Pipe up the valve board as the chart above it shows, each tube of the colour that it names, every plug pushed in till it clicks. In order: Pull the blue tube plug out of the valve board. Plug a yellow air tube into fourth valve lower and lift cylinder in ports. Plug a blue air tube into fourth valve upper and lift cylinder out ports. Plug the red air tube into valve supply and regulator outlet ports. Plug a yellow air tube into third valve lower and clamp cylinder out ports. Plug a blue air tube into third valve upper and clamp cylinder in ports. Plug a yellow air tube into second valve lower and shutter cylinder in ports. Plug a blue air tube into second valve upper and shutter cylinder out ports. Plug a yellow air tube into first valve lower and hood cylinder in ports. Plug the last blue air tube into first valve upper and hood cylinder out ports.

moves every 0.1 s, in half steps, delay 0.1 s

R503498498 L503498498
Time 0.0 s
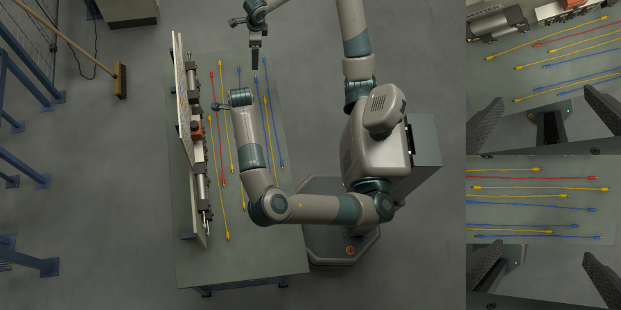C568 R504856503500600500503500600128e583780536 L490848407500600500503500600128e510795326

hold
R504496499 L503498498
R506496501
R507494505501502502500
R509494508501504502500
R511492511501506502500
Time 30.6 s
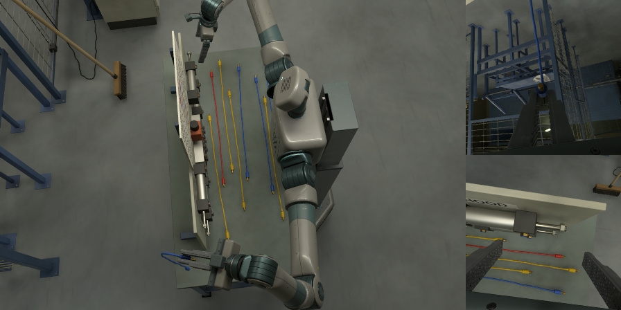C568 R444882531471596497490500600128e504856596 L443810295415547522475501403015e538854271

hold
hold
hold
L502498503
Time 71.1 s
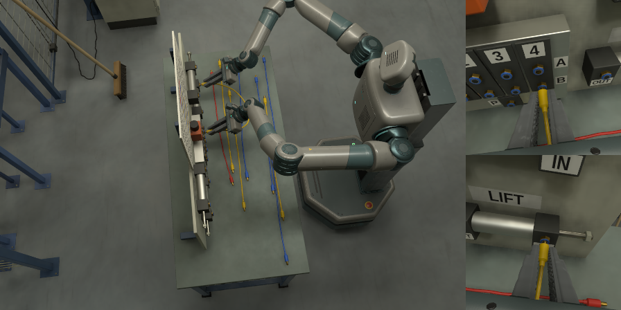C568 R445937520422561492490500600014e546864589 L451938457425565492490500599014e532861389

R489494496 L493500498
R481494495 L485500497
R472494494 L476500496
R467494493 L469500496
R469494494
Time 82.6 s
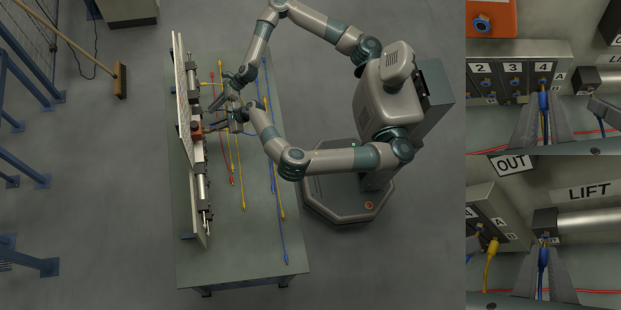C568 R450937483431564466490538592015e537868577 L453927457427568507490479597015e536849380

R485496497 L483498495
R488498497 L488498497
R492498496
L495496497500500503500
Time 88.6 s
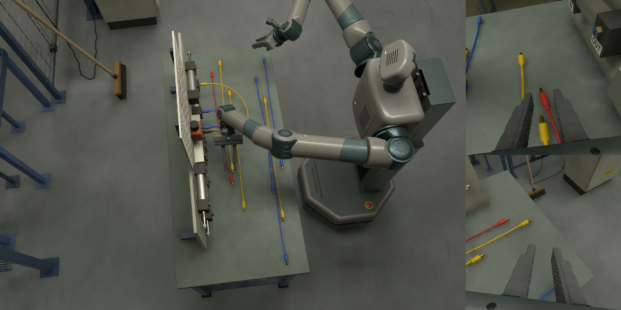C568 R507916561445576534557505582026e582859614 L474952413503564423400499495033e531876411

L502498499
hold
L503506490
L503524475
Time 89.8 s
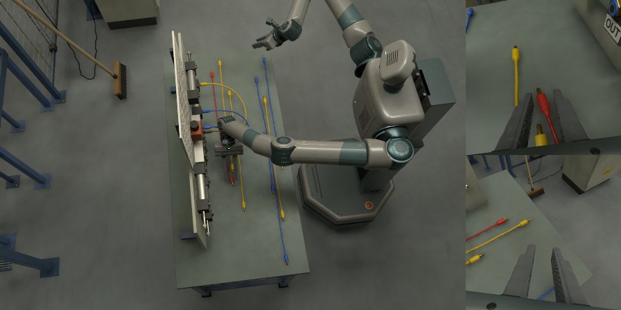C568 R507916561445576535558504582026e581859614 L475965405503564424400500495033e531884406

hold
hold
L503500498500500500467
hold
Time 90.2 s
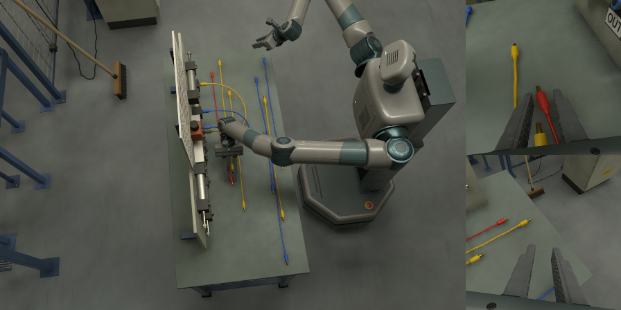C568 R507916561445576535558504582026e581859614 L475966405503564424400500496033e531884407

hold
hold
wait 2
L504494479
L506488462
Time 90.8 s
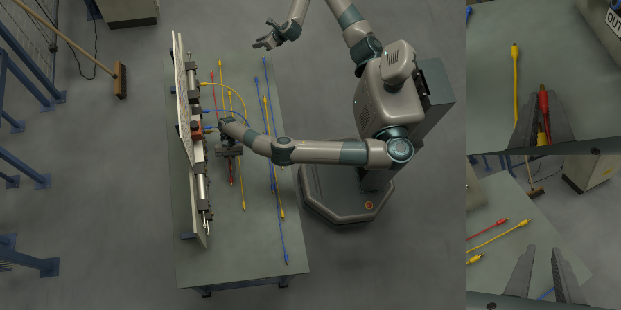C568 R507916561445576535558504582026e581859613 L475966405503564424400500496015e531884407

L506482447
L509480444
L509480444
L509480444
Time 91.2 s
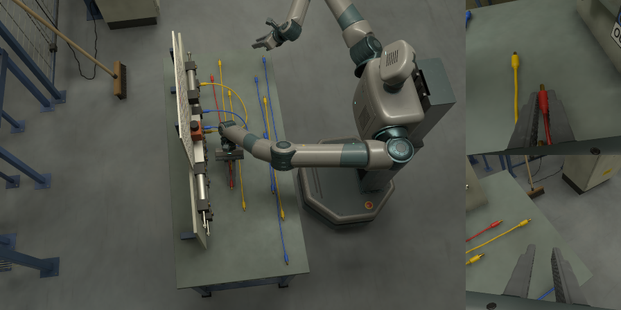C568 R507916561445576535558504582026e581859613 L475964397503564424400500496015e530880397

L509478437
L510476429
L512472414
L512466402
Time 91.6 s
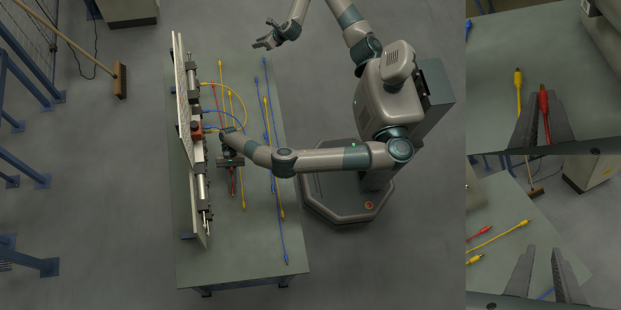C568 R507916561445576535558504582026e581859614 L476961388503564423400500496015e531876390

L512462396
L513456393498502501500
L514448398497504500500e521448427
Re498494497 L512438402496508501500
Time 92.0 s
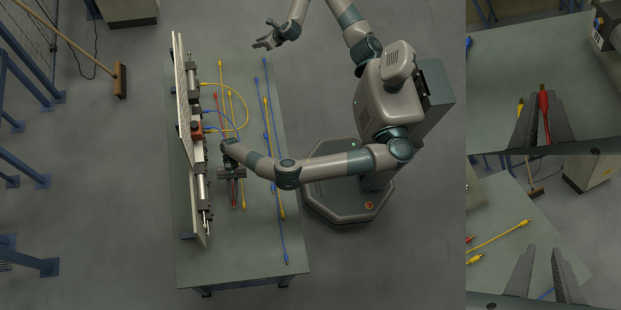C568 R507916561445576535558504582026e581859614 L478955372503564423400500496015e533869376

L511428405496510501500
L512424402494514502500
L512424396495518504500
L512424386498524504500
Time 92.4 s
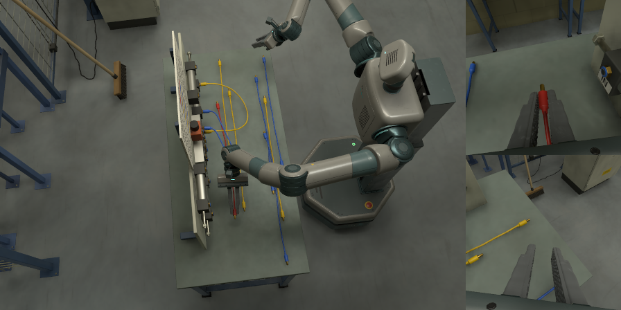C568 R507916563446577535558504581026e582858614 L479942359503559419400500497015e537858367

L514420372502532506500e568434373
R509488485 L514414359505540503500e585434349
R510488484 L509500485501500502500e494508512 B500500500
hold
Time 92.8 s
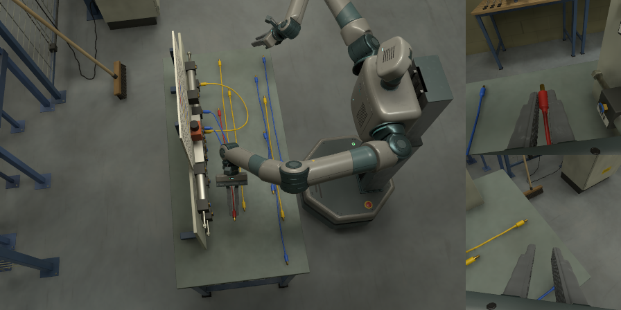C568 R507917565446577535558505581026e582858614 L478929355503549413400500496015e538854365

R508488484
hold
hold
L503506475
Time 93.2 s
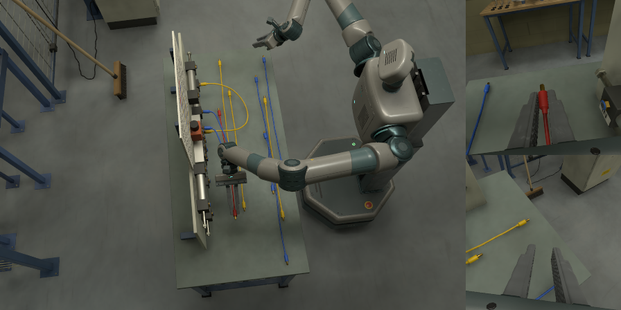C568 R508915562446576535558504581026e582858614 L480932357508549413400500490015e536857371

L502506473
L503506475
hold
L502504480
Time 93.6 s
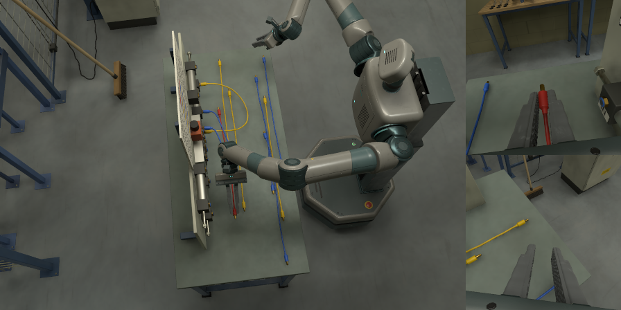C568 R508916563446576535558504581026e582858614 L479932357508549413400500491015e536857371

hold
L502504483
L502504483
L500504484
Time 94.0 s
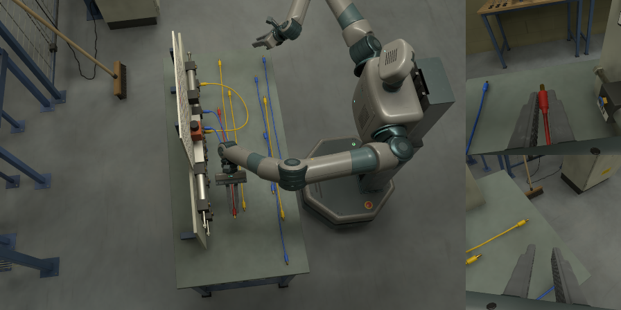C568 R508916563446576535558504581026e582858614 L479932358507550413400500492015e535857371

L500504484
hold
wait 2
L508500507
L512500531
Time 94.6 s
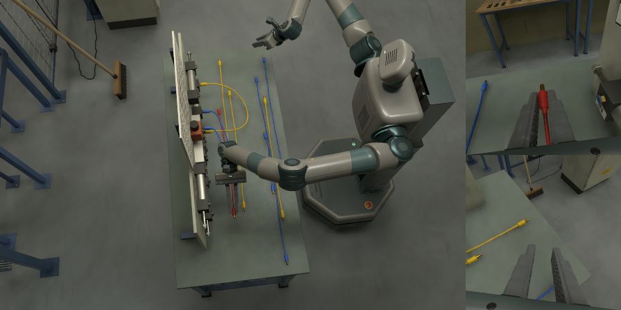C568 R508916563446576535558504581026e582858614 L478933358506550414400500492015e535857372

L515500552
L516498566
L515498574
L516496579
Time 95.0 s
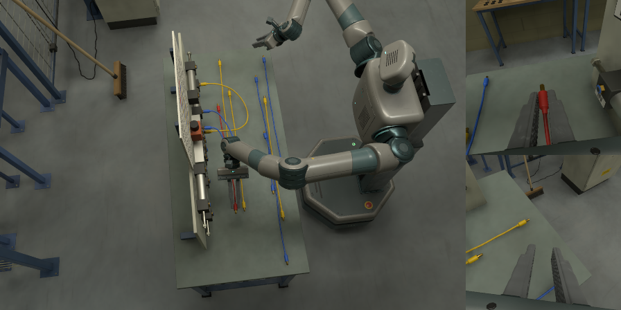C568 R508916562446576535558504581026e582858614 L480933364504552415400499495015e535856374

L516496579
L518494580
L520492581
L522490582
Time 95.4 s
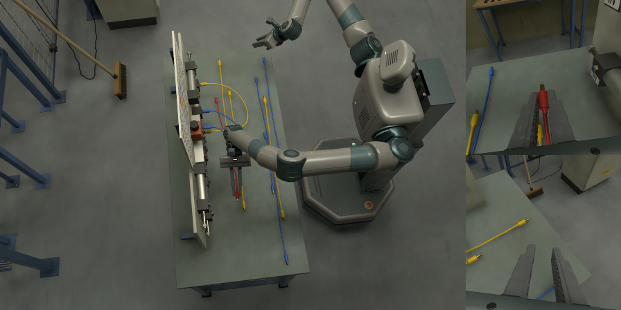C568 R508916562446576535558504581026e582859614 L483932378503552415400499496015e533856382

L523490584
L524490585e496496572
L524490585e500484584
L524488585
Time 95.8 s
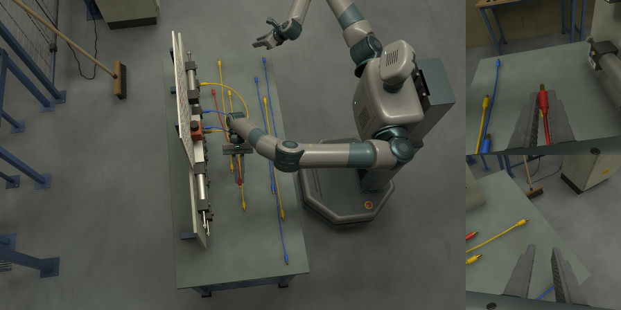C568 R508916562446576535558504581026e582858614 L486931392503552415400499496015e532856392

L524488585
L522490579
L516492556
hold
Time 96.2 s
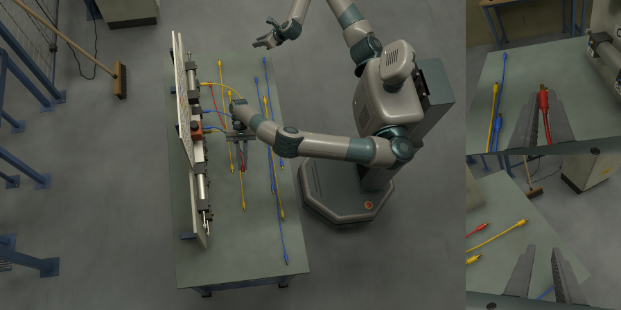C568 R508916563446576535558504581026e582858614 L489929407503552415400499496015e533854404

hold
hold
hold
hold
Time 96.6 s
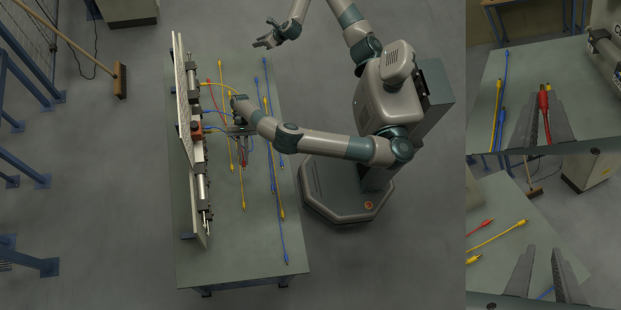C568 R508916562446576535558504581026e582858614 L490929411504552415400499495015e533854407

hold
hold
L501508512516500500500
L500518523528498501500
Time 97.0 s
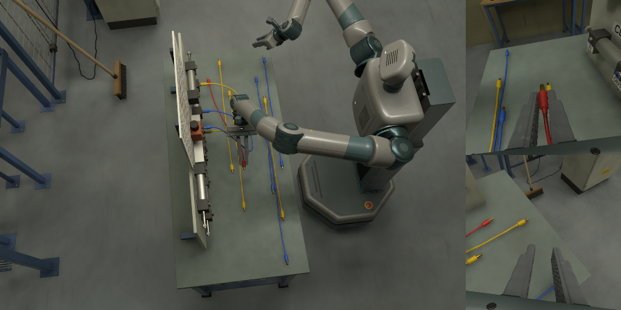C568 R508916562446576535558504581026e582858614 L490929411504552415400499495015e533854407

L499524534540498502500
L498526537542496502500
L498524540545498503500
L497524541545498503500
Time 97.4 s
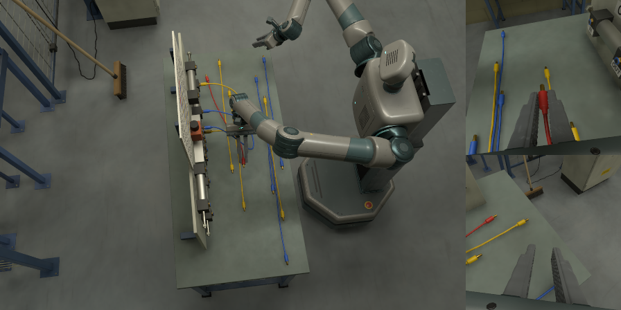C568 R508916562446576535558504581026e582858614 L490933416504567426400500494015e533853402

L498524542545498503500
L499524541545496503500
L498522542545496503500
L498520540542496502500
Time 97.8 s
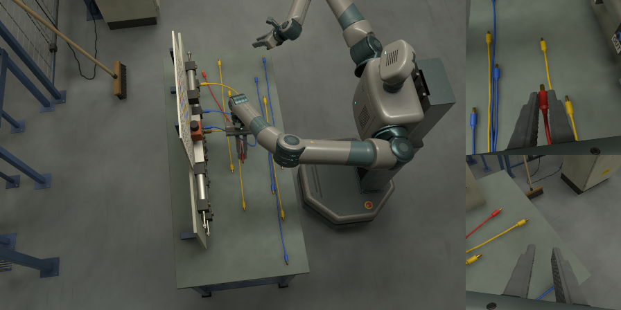C568 R508916562446576535558504581026e582858614 L489937423504584445400500493015e533854393

L499514528531498501500
hold
hold
hold
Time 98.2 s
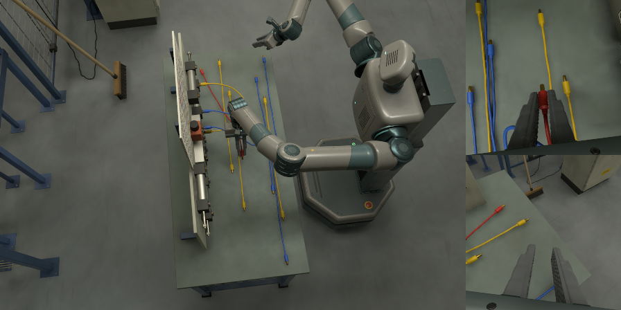C568 R508916562446576535558504581026e582858614 L488940428504593463400501491015e533855386

hold
hold
L502498480
L503496462
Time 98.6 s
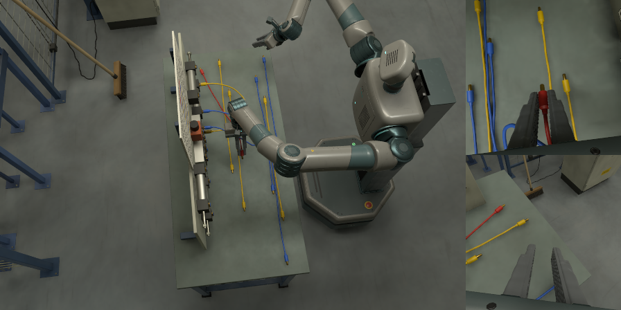C568 R508916562446576535558504581026e582858614 L488940428504593463400501491015e533855385

L502496448
L501494440
L501496440
L501494440498500501500e510492461
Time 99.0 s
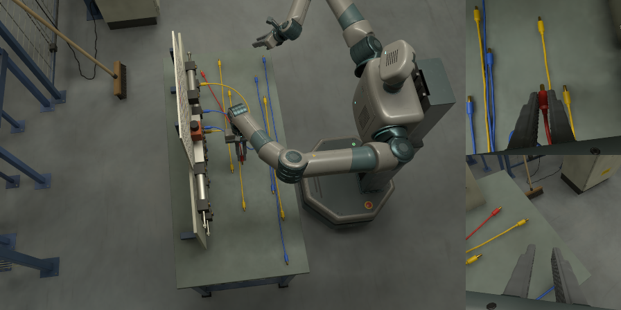C568 R508916562446576535558504581026e582858614 L488940420504593463400500491015e534855379

L501494433496502501500e510490464
L501492420493502501500
L500490400490504500500
L498488384487504500500
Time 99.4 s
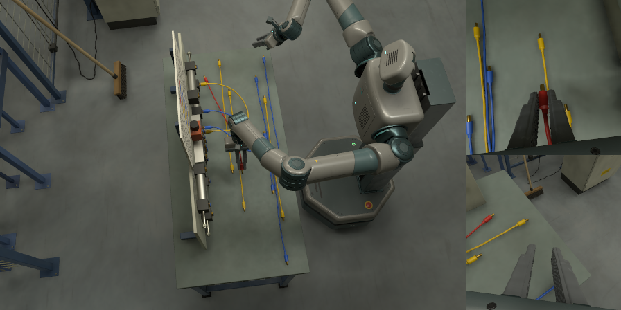C568 R508916563446576535558504581026e582858614 L488939409503592460400500492015e536853372

L499486373484504500500
L498484369484504500500
L500482370483506501500
L500476370480508500500e528482448
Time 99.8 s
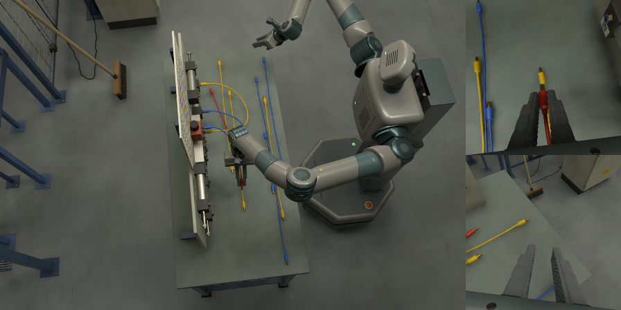C568 R508916562446576535558504581026e582858614 L487937388502588453400500495015e540851361

L499466373478510502500e528474455
L501454375474512503500
L502442379472514504500
L503436381472518504500
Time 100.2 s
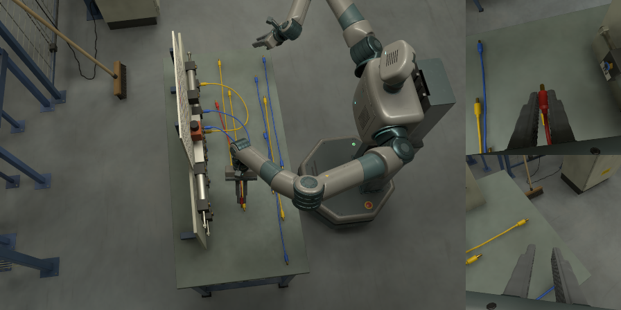C568 R508916562446576535558504581026e583859614 L487930365497580441400498502015e547845350

L501430382471518505500
L501428382471520505500
L502422386471520505500
L501414392471522505500
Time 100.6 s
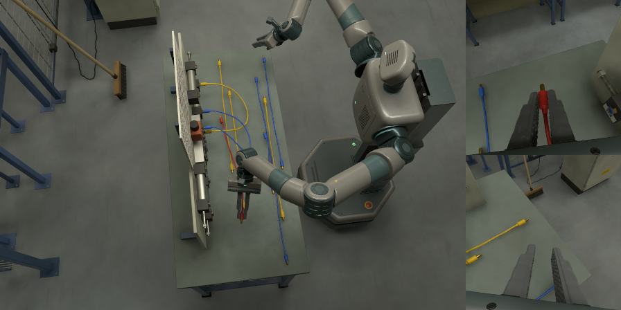C568 R508916562446576535558504581026e583859614 L487920348489571431401497513015e553841344

L504404398471522505500
L503394406472526507500e563466448
L501388418473528508500e568474441
L501382428473530508500e572474443
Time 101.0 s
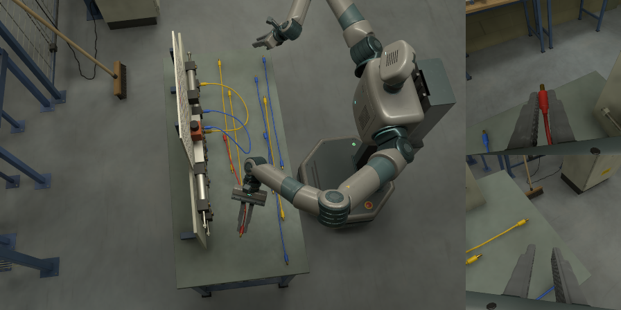C568 R508916562446576535558504581026e583859614 L486902329474557422404497529015e566833332

L499380444475530510500e571482444
L498378458476532511500e571492444
L498376471477534513500
L495376478477534513500e570500447
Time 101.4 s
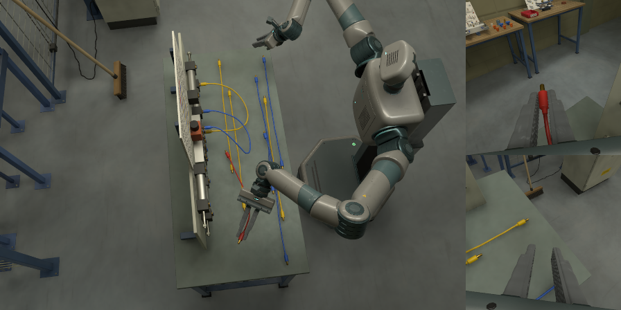C568 R508916562446576535558504581026e583859614 L486885322459546421410496544015e576830325

L496374482477534513500e570506447
L496374485477534513500
L496374495478536515500
L496376508481536515500
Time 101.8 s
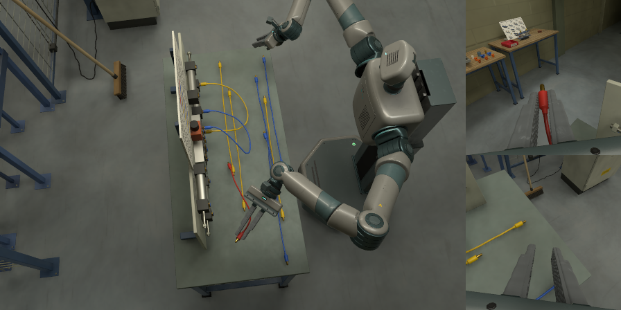C568 R508916562446576535558504581026e582859614 L485864319441533426421497562015e588831316

L496378521484536515500
L497382528487534513500
L498384532489534511500e552490485
L499386534489532511500e549488487
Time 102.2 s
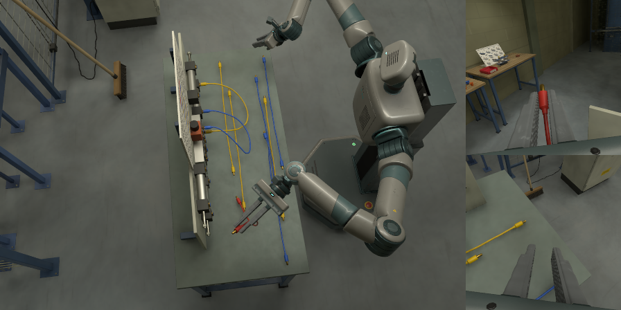C568 R508916562446576535558504581026e582858614 L484844322425521438436498577015e599830311

L500388536491532512500e544492488
L500392533491530512500e537496489
L501408527492526509500e526506487
L502424522493522508500e513516487
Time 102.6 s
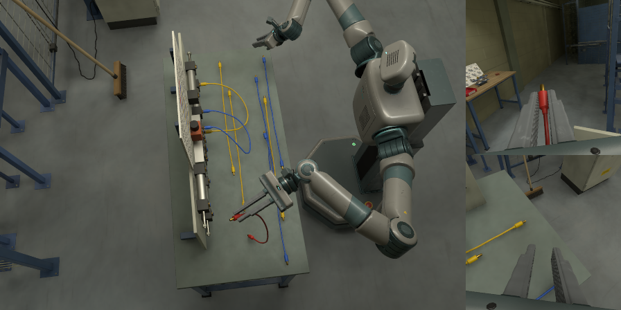C568 R508916562446576535558504581026e582859614 L483824329413513453452499588015e608828308

L504440518497518505500
L504448512498514504500
L505450509498512504500
L507452509498510504500
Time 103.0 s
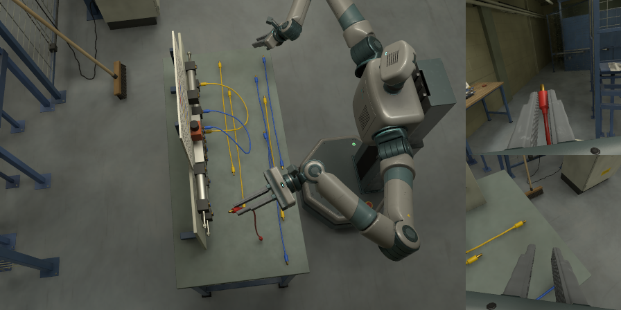C568 R508916562446576535558504581026e582859614 L483816331409510460460500591015e610830307

L506458508500508503500
L507466505500506503500
L505478503
hold
